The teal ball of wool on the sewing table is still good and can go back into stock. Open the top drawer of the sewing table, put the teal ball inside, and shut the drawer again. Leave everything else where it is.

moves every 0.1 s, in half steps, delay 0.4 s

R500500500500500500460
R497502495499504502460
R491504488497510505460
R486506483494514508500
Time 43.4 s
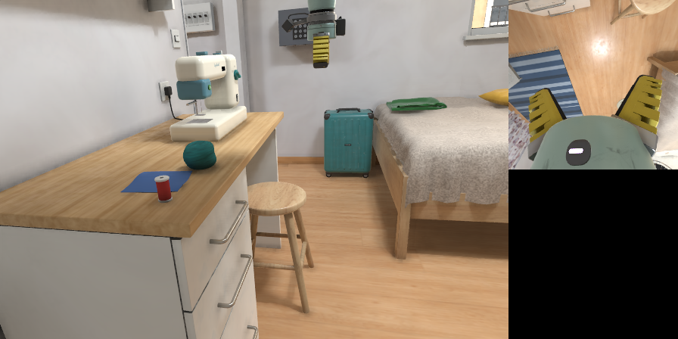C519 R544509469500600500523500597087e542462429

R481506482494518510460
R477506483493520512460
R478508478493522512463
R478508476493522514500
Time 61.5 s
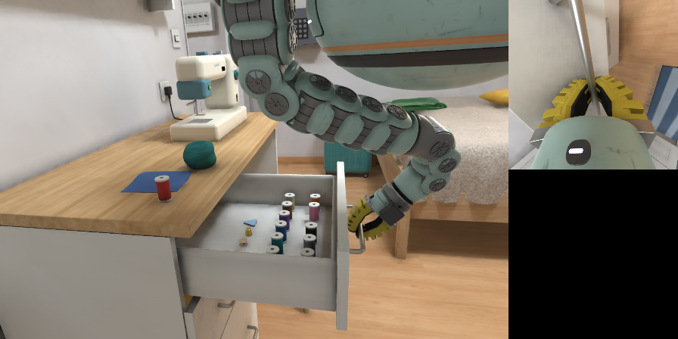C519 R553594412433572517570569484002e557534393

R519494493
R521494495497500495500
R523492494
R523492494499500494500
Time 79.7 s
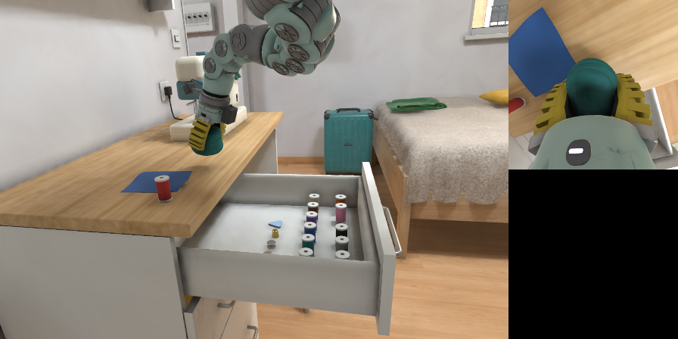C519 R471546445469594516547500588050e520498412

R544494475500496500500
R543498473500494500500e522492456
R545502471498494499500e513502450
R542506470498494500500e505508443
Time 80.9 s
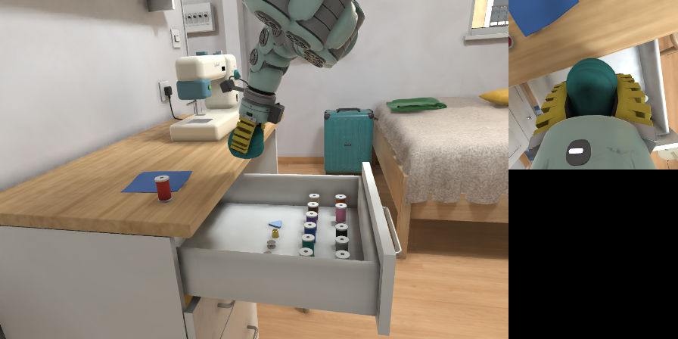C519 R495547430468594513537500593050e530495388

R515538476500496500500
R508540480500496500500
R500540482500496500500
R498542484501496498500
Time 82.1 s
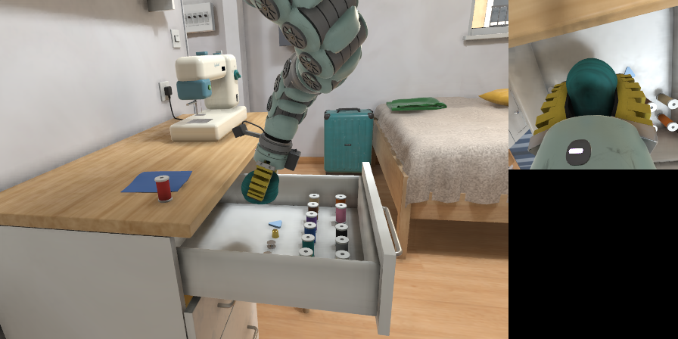C519 R500571418467594509527500596050e528505377

R486538501500498500500
R486532501500498500500
R492520502
hold
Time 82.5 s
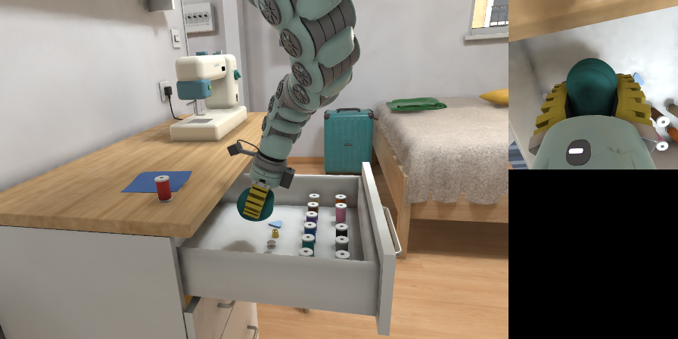C519 R497579418467594509524500597050e526510378

R500500500
hold
hold
R498502500
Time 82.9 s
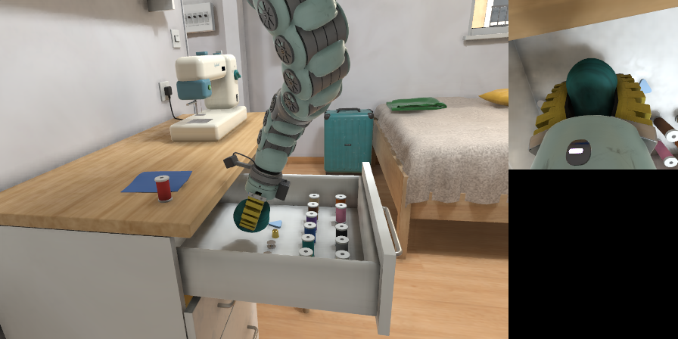C519 R495585418467594508523500597050e523513380

R497506503
R495508503
R493508504
R494510501
R496512501
R497512503
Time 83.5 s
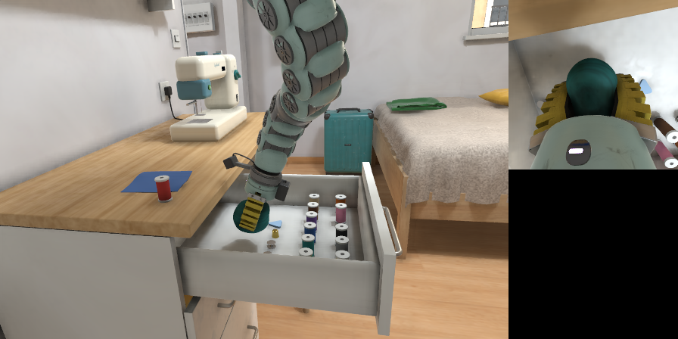C519 R495586418467594508523500597050e522514381

R495510503
R493508504
R494508501
R494510501
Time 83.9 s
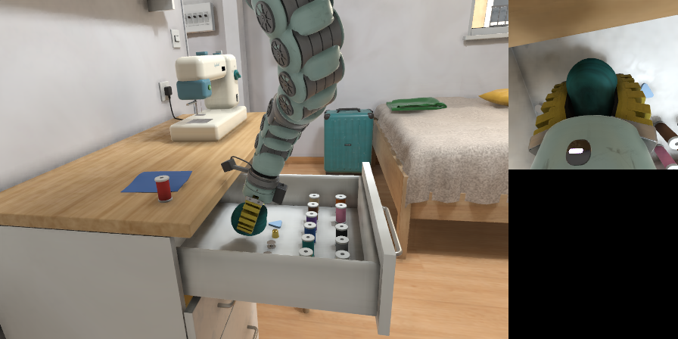C519 R493588418467594508523500597050e521515382

R496510501
R497510503
R499510502
R496510501
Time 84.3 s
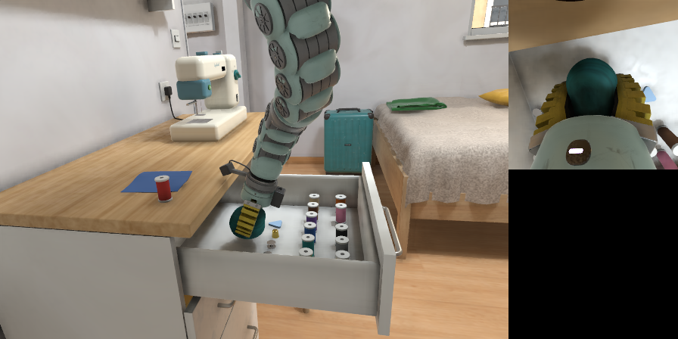C519 R492590419467594508523500597050e519517383

R496510501
R496510501
R496510501
R498510499
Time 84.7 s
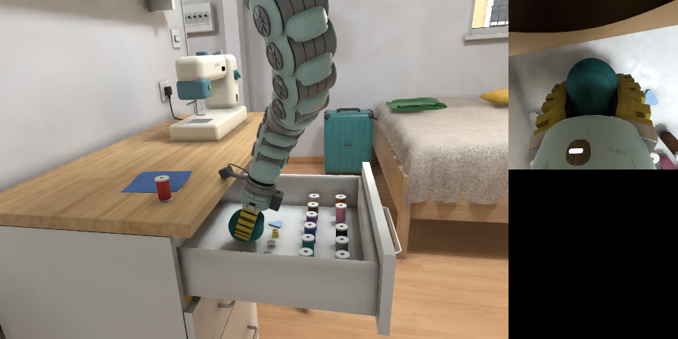C519 R491592420467594508523500597050e518518384

R498510500
R498508500
R499508502
R499506502
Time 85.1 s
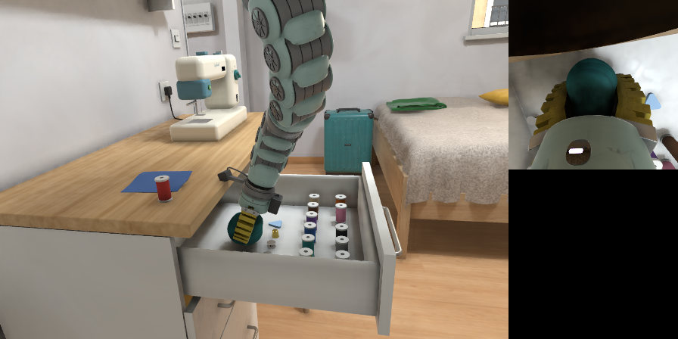C519 R490595420467594508523500597050e517518385

hold
hold
hold
R500502500500498502537
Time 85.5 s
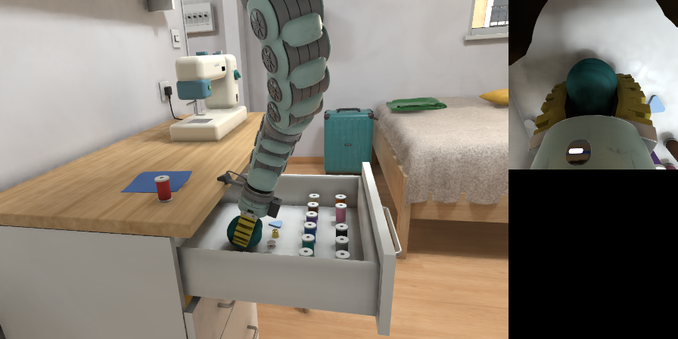C519 R490596420467594508523500597050e516519387

hold
R500500500500500500500
hold
hold
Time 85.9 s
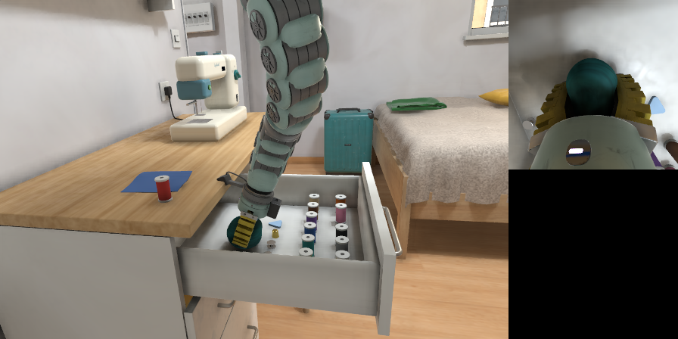C519 R490597420466594508523500597050e517519387

hold
hold
hold
hold
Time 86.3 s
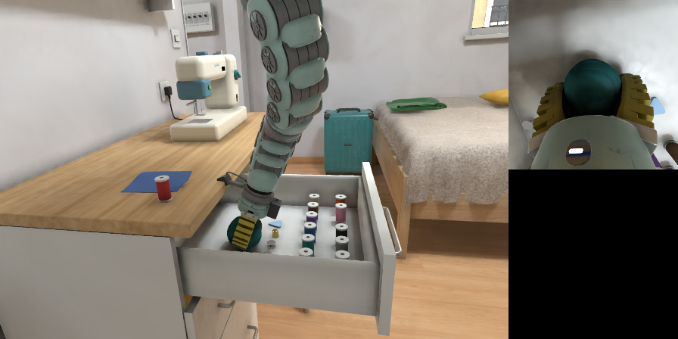C519 R490597420467594508523500597072e517519387

hold
R508484498
R514468497e511488479
R518460496500500498500
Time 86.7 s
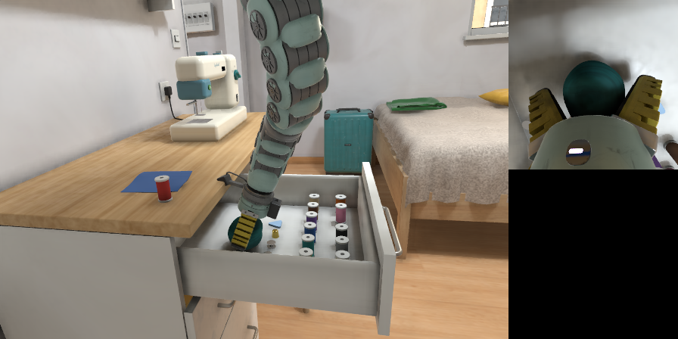C519 R490597420466594508523500597087e517519387

R516460496
R518456498
R523452501500500500460
R526452498498500499460
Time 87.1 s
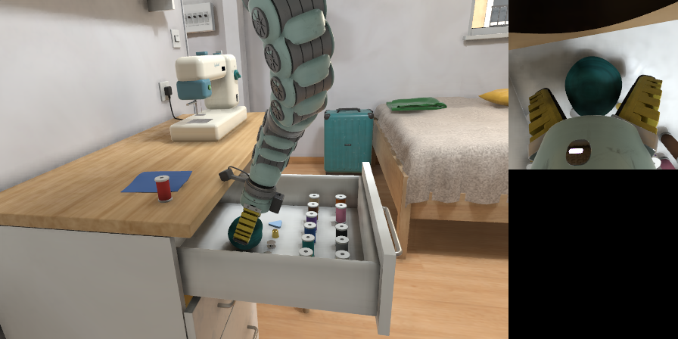C519 R492591419467594508523500597087e519517383

R526450498500500498460
R527450500
R527450502
R531452501498500500460
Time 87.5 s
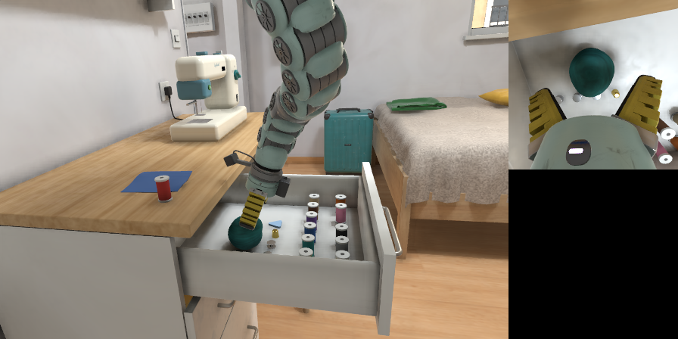C519 R496583419468594508523500597087e522513381

R534454498498500499460
R538460497500500498460e519464492
R540464497500500498461e510472489
R543468498e503480487
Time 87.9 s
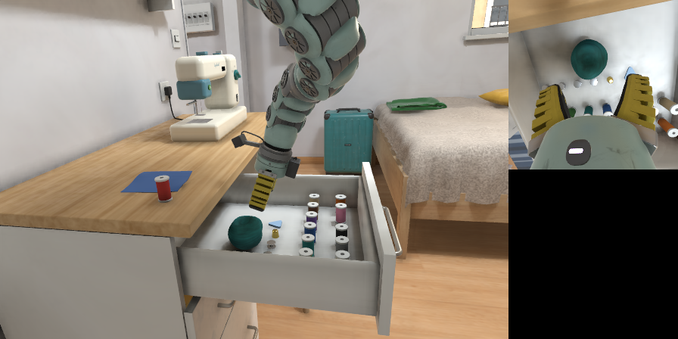C519 R503571419469595508523500597067e530504379

R547470499500500498500e501484487
R551474500e502490491
R551476498500500498500e503496495
R553478500500500498500e503500497
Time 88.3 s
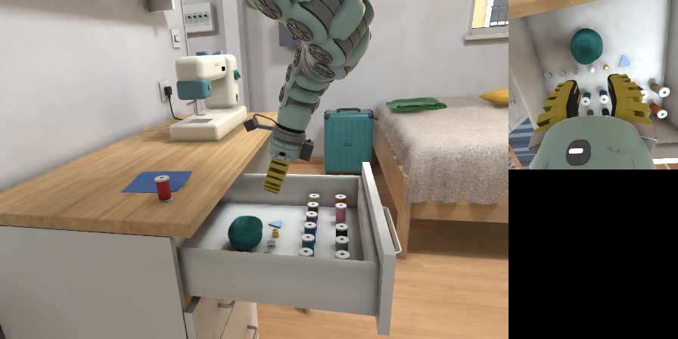C519 R511563418471595507523500597033e532498377

R556480501499500496500e504502501
R557484497e507506504
R560488494
R564490491498498499500
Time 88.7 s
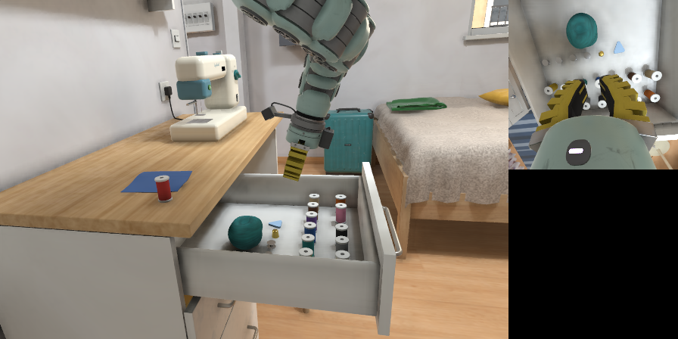C519 R520559418472596507523500597021e533496375

R566492491499498496500
R568496490499500496500
R569500486
R571500485
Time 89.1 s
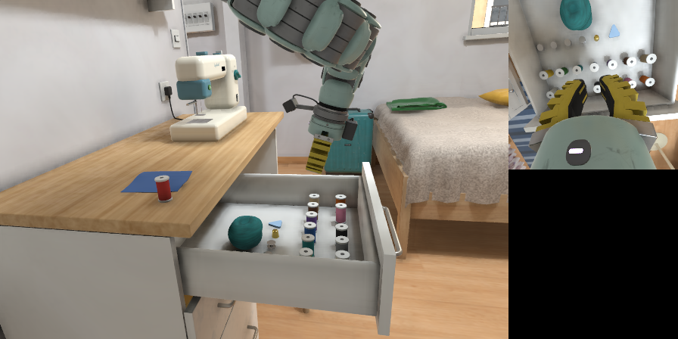C519 R532556417473596506523500597021e535496375

R573500487499500496500
R573502487
R571506485
R572508483499500496500
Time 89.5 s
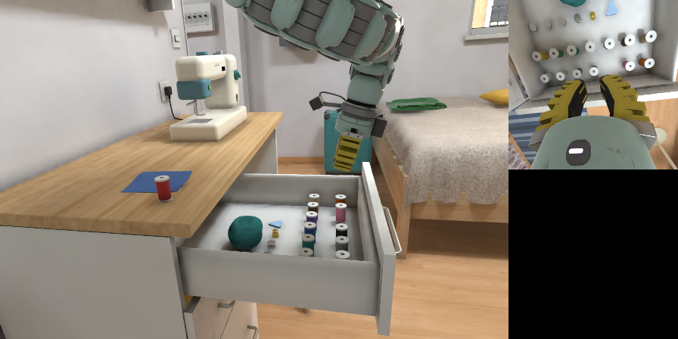C519 R548555414474596506523500597021e542494377

R572512483
R568512482
R564508483499500496500
R557508480
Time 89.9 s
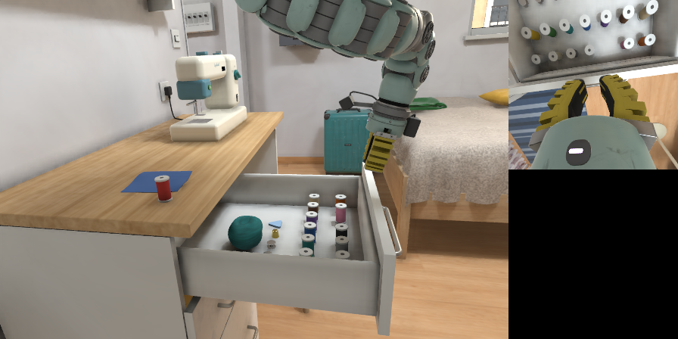C519 R563556412476597506523500597021e549493380

R549508482
R528508489
R512502497
R502502500498498499500
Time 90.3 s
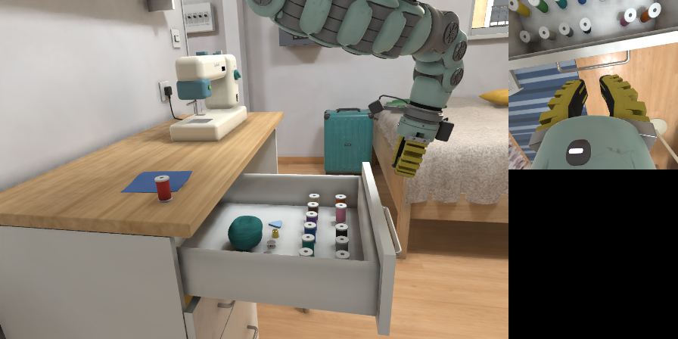C519 R576558408477597506523500597021e555493386

hold
R500500502
hold
R500506498
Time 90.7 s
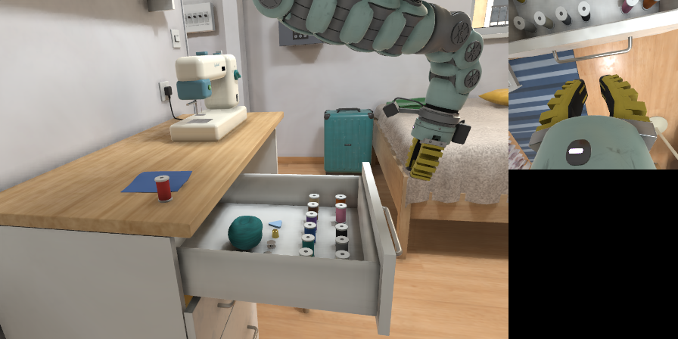C519 R580559406477597505523500597021e557492389

R500518500e500520498
R500532500e499536496
R500544500e501548496
R500552500e500552500
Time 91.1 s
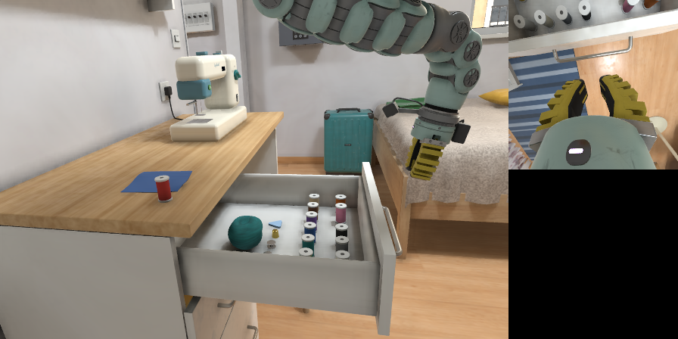C519 R580559407478597505522500597021e557492389

R500562500e500562500
R500544500e500546498
Re501516496
Re503498493
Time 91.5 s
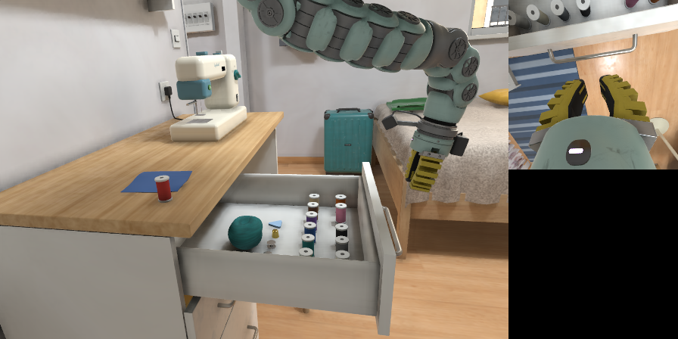C519 R580568407478597505523501597021e556501389

Re504494493
Re504494493
Re504494493
Re504496493
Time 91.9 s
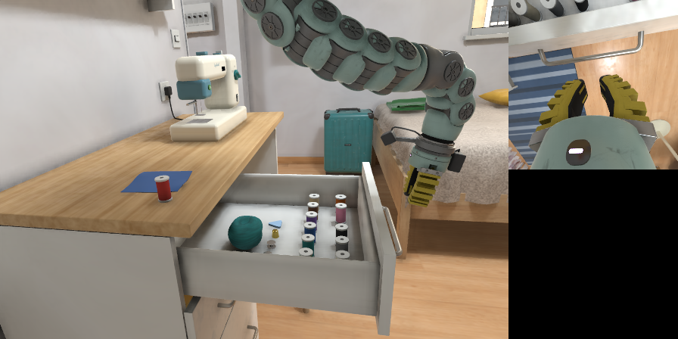C519 R580573407478597505523500597021e556508390

Re504496493
Re504496493
Re504496493
Re504496493
Re504496493
Re504496493
Re504496493
Re504496493
Re504496493
Re504496493
R500500500
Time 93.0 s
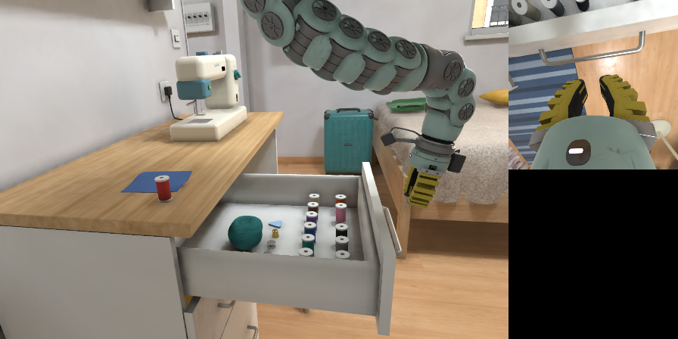C519 R580573406478597505523500597021e556508390

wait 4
R500502500
hold
R500502500
R500502500
R500504500e500506498
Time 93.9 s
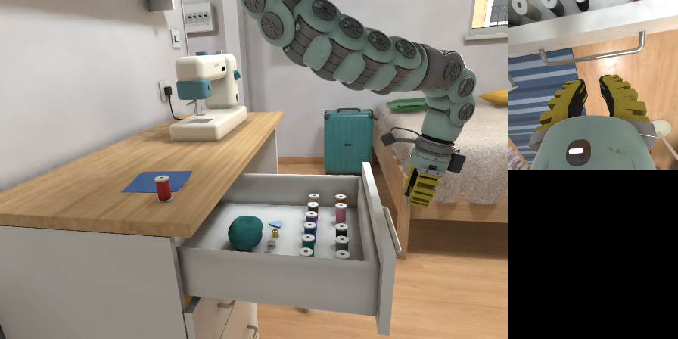C519 R580573406478597505523500597021e556508390

R500504500e500508498
R500504500
R500506500
R500506500
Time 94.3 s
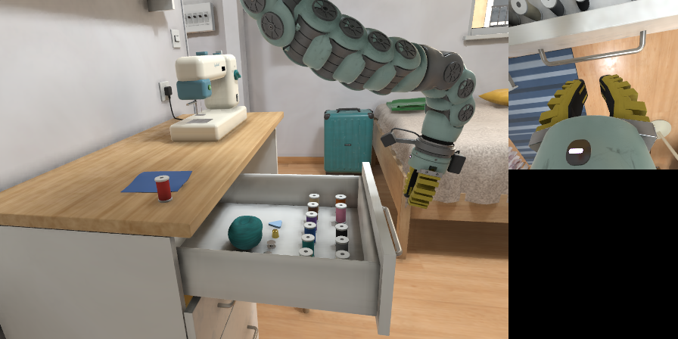C519 R580574406478597505522501597021e556508390

R500506500e500508498
R500506500e499510496
R500508500e500510498
R500508500e503506495
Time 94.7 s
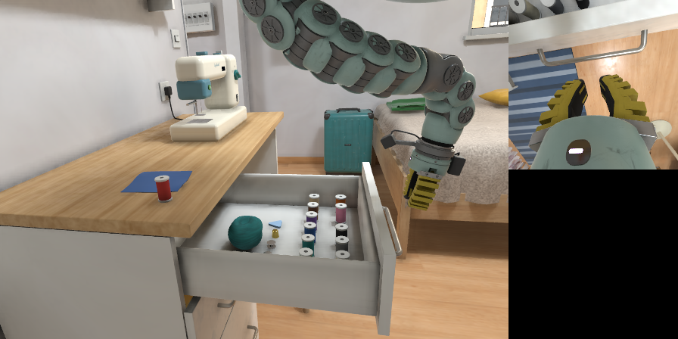C519 R580575406478597505523500597021e556509390

R500508500
R500508500e500508500
R500508502e500508502
R500508500e501508498
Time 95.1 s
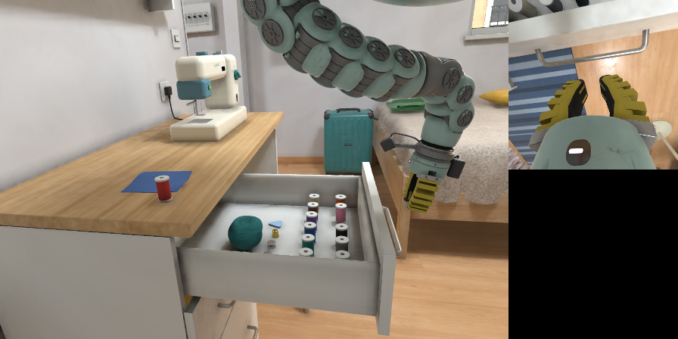C519 R580577406478597505523500597021e556511390

R500508500e501506498
R500510498e500508500
R500510502e500512500
R500512500e501512498
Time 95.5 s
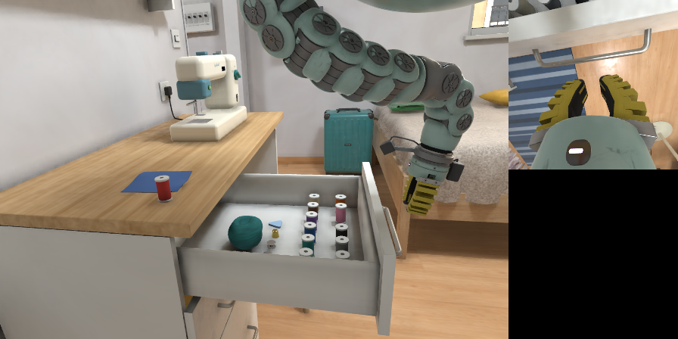C519 R580578407478597505523500597021e556512390

R500510500e500510498
R500512500e502510500
R500510500e501508498
R500512500e501510498
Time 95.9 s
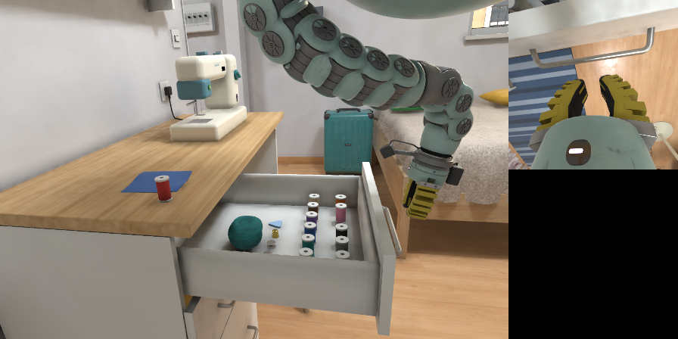C519 R580580407478597505523500597021e556515390

R500510500e500510498
R500512500e501510498
R500512500e501510498
R500512500e501510498
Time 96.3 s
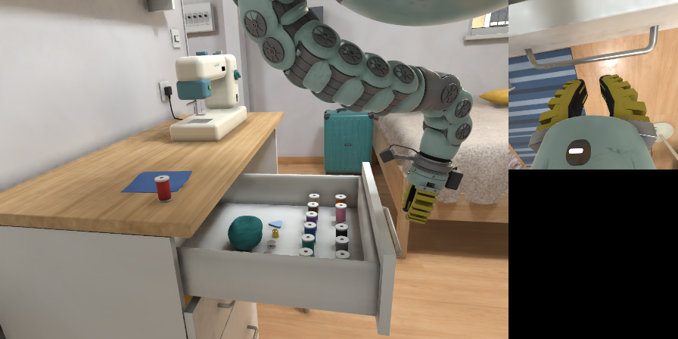C519 R580582407478597505523500597021e556516390

R500510500e500510500
R500510502e501510498
R500512500e501512498
R500512500e501510498
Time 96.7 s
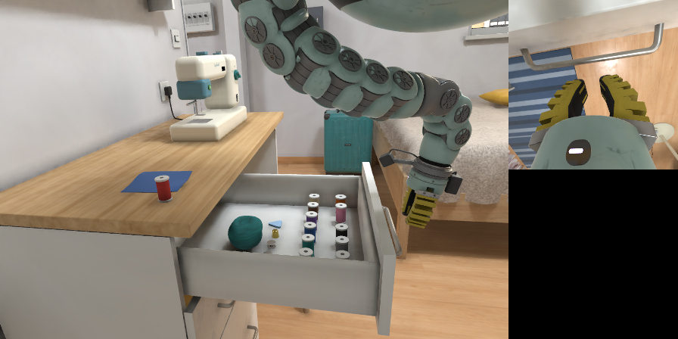C519 R580585406478597505523501597021e556519390

R500512500e501510498
R500512500e501510498
R500512500e501510498
R500512500e500512500
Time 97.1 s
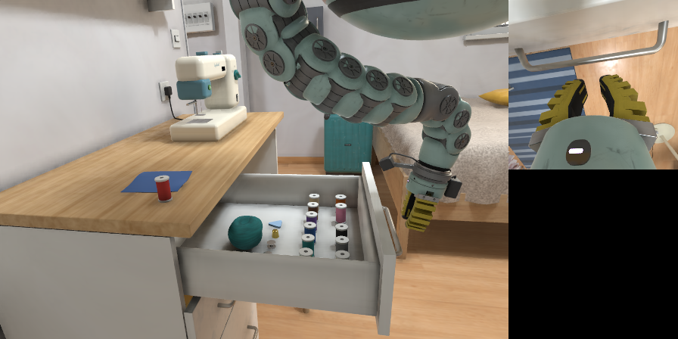C519 R580587406478597505523500597021e556522390

R500510500e502508500
R500510500e501508498
R500510500e500510500
R500510500e500514498
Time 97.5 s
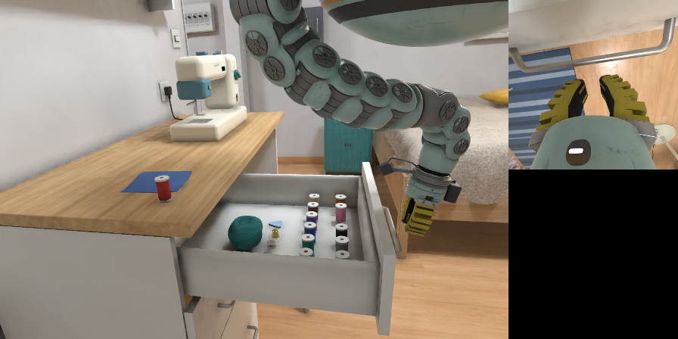C519 R580590406478597505522501597021e556524390

R500510500
R500510500
R500510500e500508500
R500510500e500512498
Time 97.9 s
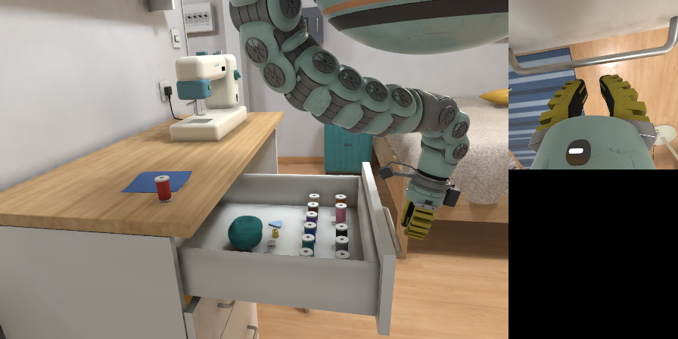C519 R580592407478597505522500597021e556526390

R500510500e501510496
R500508500e503504497
R500508500e500508500
R500508500
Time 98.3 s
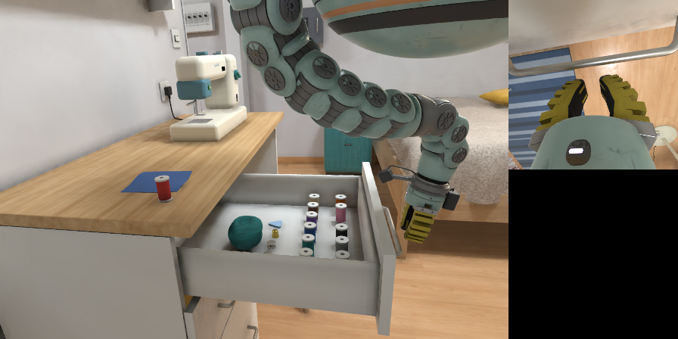C519 R580594406478597505523500597021e556528390

R500508500
R500506500e500506498
R500506500e500508498
R500506500e501506496
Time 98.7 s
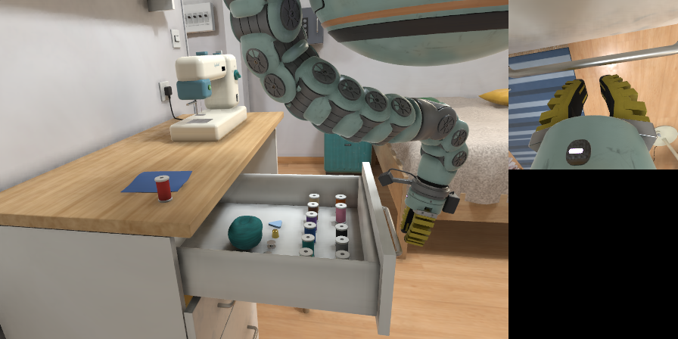C519 R580595407478597505523500597021e556530390

R500506500e503504495
R500504500
R500504500
R500504500
